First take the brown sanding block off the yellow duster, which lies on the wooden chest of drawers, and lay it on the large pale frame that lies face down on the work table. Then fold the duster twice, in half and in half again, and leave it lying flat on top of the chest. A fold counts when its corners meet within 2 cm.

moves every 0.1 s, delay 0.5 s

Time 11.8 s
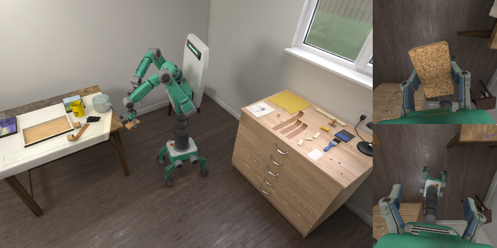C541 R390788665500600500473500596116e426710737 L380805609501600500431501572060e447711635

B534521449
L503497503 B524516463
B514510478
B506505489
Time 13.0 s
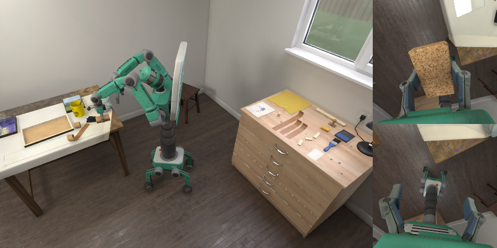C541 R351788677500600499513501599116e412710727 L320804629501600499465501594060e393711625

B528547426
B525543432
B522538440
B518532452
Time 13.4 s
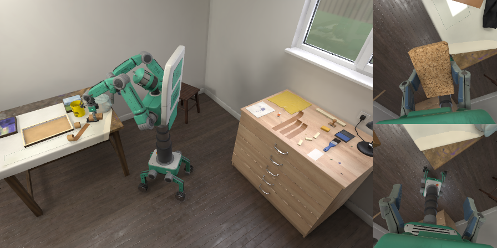C541 R340788677500600500531500595116e410711716 L300805636501600499483501599060e371711619

B513524465
B507514479
B502507490
B499509488
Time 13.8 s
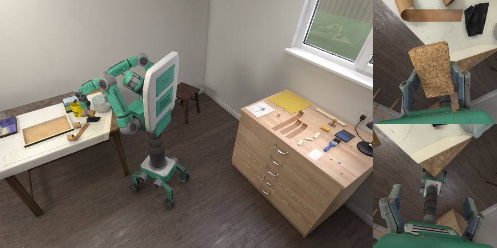C541 R328788682500600500550500587116e407710707 L281805650501600499503501600060e349711620

B498520475
B498532459
B499543446
B499551436
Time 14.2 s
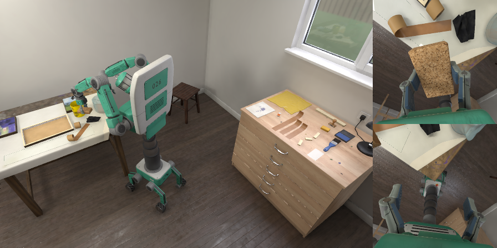C541 R324788685500600500558500582116e406710705 L274805658501600499513501599060e342711622

B499556429
B499558425
B500557424
B500554427
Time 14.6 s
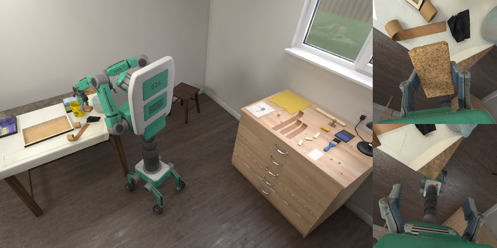C541 R326788687499600499565501576116e405710695 L274804664500600498521502598060e333711619

R503499502 B500549434
B500542444
B500533456
B499523470
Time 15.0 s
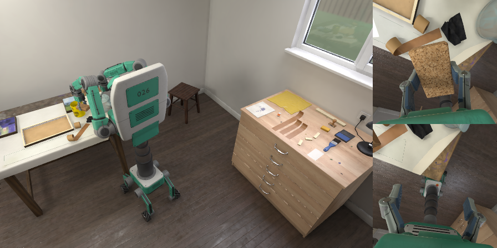C541 R322788683500600500579500562116e403710675 L266805671501600499541501591060e316711617

B499511486
hold
hold
hold
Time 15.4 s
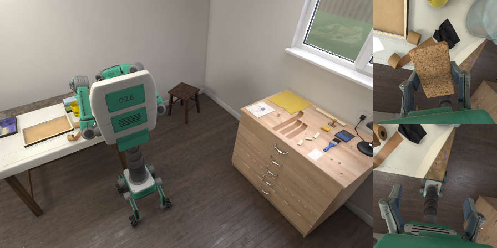C541 R320788683500600500589500546116e400710663 L263805682500600499557501582060e305711619

hold
hold
R498499498 L486500495500495500500 B500500500
L473501493500490500500
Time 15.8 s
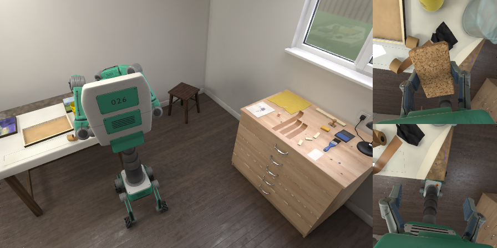C541 R320788683500600500590500543116e400710661 L263805684500600499560501580060e304711620

L462502492500487500500
L456502491500487500500
R502498499 L451503490500487500500
L450503490501487501500
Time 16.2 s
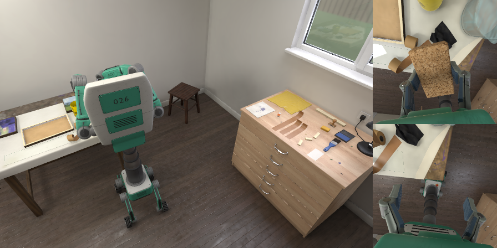C541 R321788684500600500590500543116e399710660 L263805684500600499559501581060e302712620

L450503490500487501500
L450503490500488501500
L449503490500488501500
L448503490500487501500
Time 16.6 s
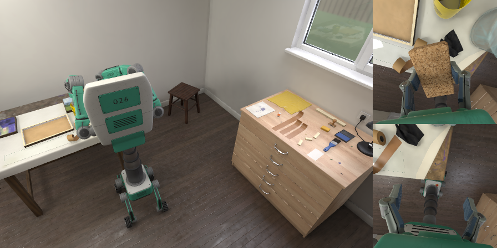C541 R320788684500600500590500543116e399710660 L246806681501600498544501590060e292714622

L448506491500487501500
L450512491500487501500
L454520490501487501500
L458525490501487501500
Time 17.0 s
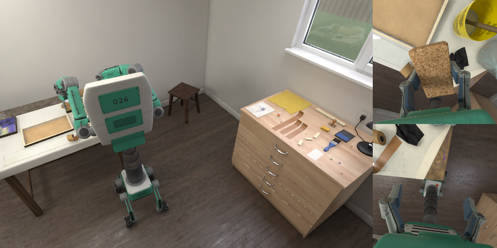C541 R320788684500600500590500543116e399710660 L224809677501600499527501596060e279719624

L463531490500487501500
L469536492500488501500
L475542493501491501500
L479544495501494501500
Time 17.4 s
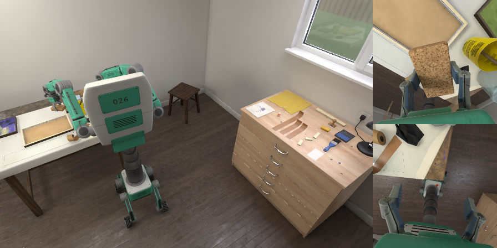C541 R320788684500600500590500543116e400710660 L202813674501600498508501600060e264729626

L485543496
L488541498
L493536500
L496531500
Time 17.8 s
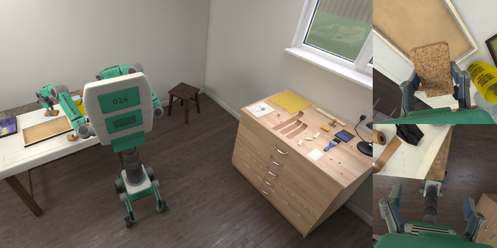C541 R320788684500600500590500543116e400710660 L187828670501600499490501599060e253741628

L497524500
L498519500
L500510500500499500500
hold
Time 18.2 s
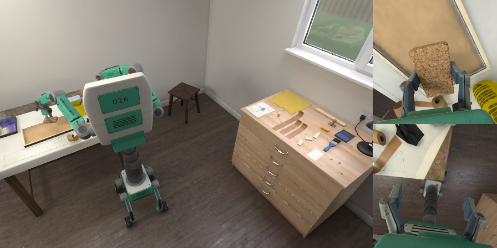C541 R320788684500600500590500543116e400710660 L180846669501600499486501599060e245754630

hold
hold
hold
L502501499
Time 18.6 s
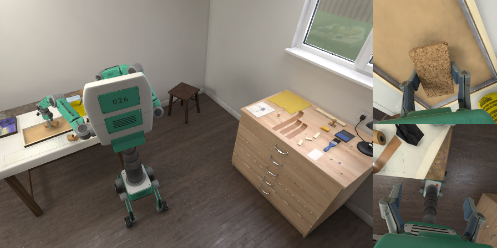C541 R320788684500600500590500543116e400710660 L178857669501600499486501599060e243761631

L502503499
L502505499
L502504500
L503504499
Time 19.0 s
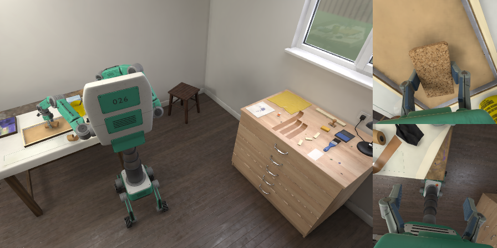C541 R320788684500600500590500543116e400710660 L178857669501600499486501599060e243761631

L503503499
L503503499
L502503499
L501504499
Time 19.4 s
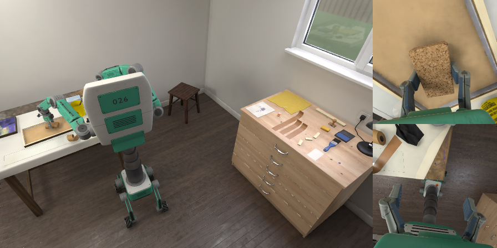C541 R320788684500600500590500543116e400710660 L178860669501600499486501599060e243762632

L501504499
L501498499
hold
L501498499
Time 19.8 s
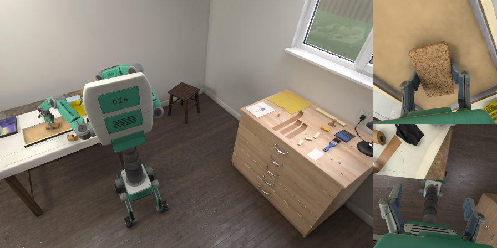C541 R320788684500600500590500543116e400710660 L179862669501600499486501599060e243763632

hold
hold
hold
hold
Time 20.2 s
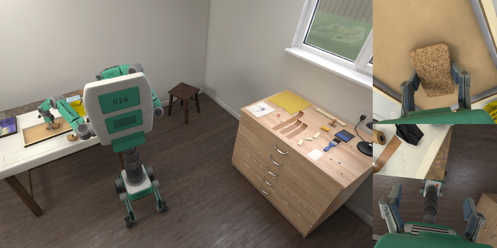C541 R320788684500600500590500543116e400710660 L179862669501600499486501599060e242764632

hold
hold
hold
hold
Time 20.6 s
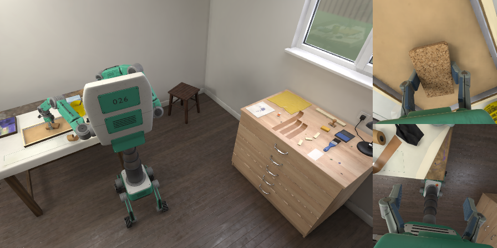C541 R320788684500600500590500543116e400710660 L178862669501600499486501599060e242763632

hold
hold
hold
hold
hold
L502498499500500500527
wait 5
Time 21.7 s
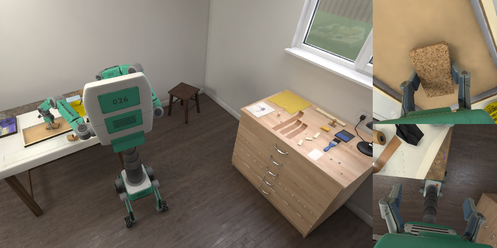C541 R320788684500600500590500543116e400710660 L179862669501600499486501599060e242763632

R502499499500500500492 L501497499
R500501498501494502500e499504510 L502487500
R498503497501487503483e502506519 L502473500
R497506497501483504500 L503459501
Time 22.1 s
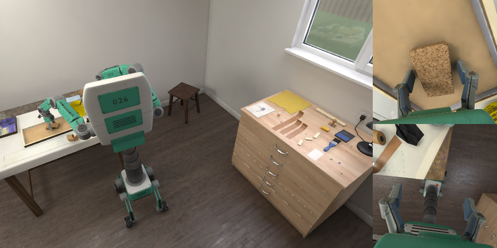C541 R320788684500600500590500543116e400710660 L179862669501600499486501599087e242763632

R497508497501482505492 L504451500
R497509495502482505500 L509447497499499502500
R497510495502482505492 L514447492499497504500
R496511494502482504500 L525453488498495506500
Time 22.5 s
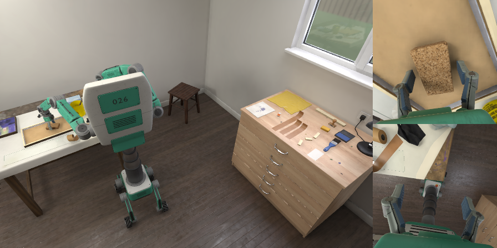C541 R319789683498600501586501551099e401710664 L178857669501600499486501599087e243760631

R495512495501482504492e497509516 L534461484498494506492
R495512494501482505500e496510516 L543471482497495506500
R495513494501483505492e496509515 L547478480497495506484
R495513493502483505500e495509513 L550485479497495505500
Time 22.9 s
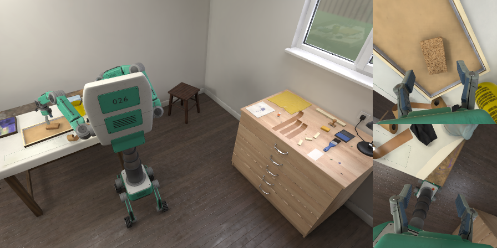C541 R317793682491600501570505571083e403712668 L181837668498600499484501599087e250745629

R495513493502482505492 L550488479498495505491
R494513494502482504500 L549491479498495505500
R494512494501482504492 L548491480498495506492
R494512494501482505500 L549492481497494506500
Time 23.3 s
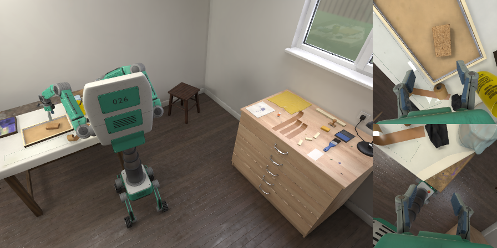C541 R315799680485599500549507587066e403714674 L197825661489599496476502597071e269727628

R495511494501483505500 L550493481497494505500
R498507495501488503500 L536495487498496503500e526491489
L516497494e493488482
R499499499 Le475488480
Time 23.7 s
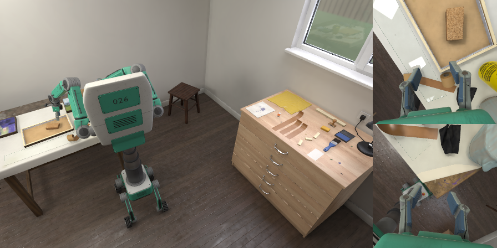C541 R312805677480598498524507597050e401718679 L217821652481598492469501595054e291717626

Le472490481
Le473492480
R502498499 Le473493480
Le472495480
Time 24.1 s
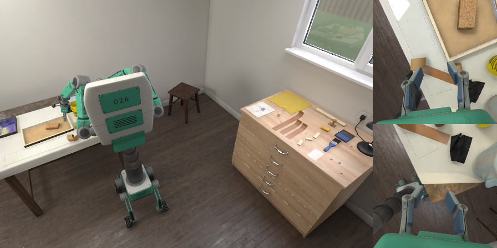C541 R311808675476597495507507600050e401721682 L231819647476596489464502593054e303713621

R501500499500497501497 L509496496500499501492e486495483
R499505498501490503500 L524494489499498503500e515493490
R498508496502484504500 L536492485498496506500e537493497
R499509496502482505507 L538492486498495507500e543496501
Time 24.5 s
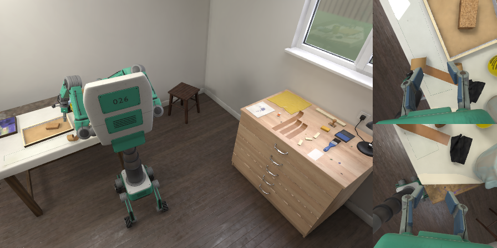C541 R310809675476597495507507599050e400721682 L230819647477597489464502593054e292709613

R497509496501482505500 L528494490498495505500e533499503
R496510495501482505500 L514497495e515501503
R495509495501482504500 Le500500502
R495508494502482504500
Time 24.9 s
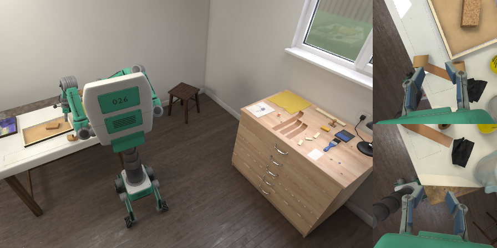C541 R308811674474596493495506600050e400723685 L238818643473595487461502592046e297706607

R496505495501486504500
R499502497501493502500 L501498499
R501499499500498501500
hold
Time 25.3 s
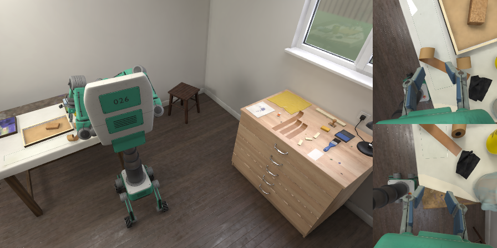C541 R307815673470595487468503595047e400729692 L246817641469594484457501590046e306705607

hold
hold
hold
R503498499
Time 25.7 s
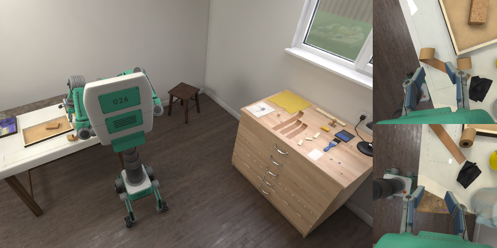C541 R305817672469594485456500590047e399732694 L245817641470594484457502590046e306705607

R504497499
hold
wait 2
B500499502
B500496508
